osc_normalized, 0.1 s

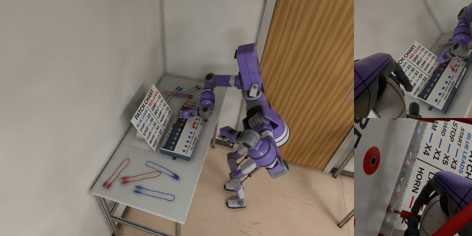R 526 -172 86, 50 -76 -42, 83 55 0, 1, tips 18 34 106, 19 56 108, 6 44 64, -10 43 56. L 285 381 419, 16 -21 -96, -59 76 -27, 11, tips 17 -28 107, 17 -66 108, 7 -44 74, -10 -40 66. Base. Camera 499 1285 1466, 3 -71 -70, -100 -4 -1

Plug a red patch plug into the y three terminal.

[0.005, 0.003, -0.004, 0.000, 0.000, 0.000, 1.00, 0.003, 0.017, -0.012, 0.002, -0.010, -0.014, 0.000, 0.001, 0.011, 0.000, 0.003, 0.010, 0.000, 0.000, 0.000, 0.000, 0.000, 0.000, 0.77, 0.000, 0.000, 0.000, 0.000, 0.000, 0.000, 0.000, 0.000, 0.000, 0.000, 0.000, 0.000, 0.000, 0.000, 0.000]
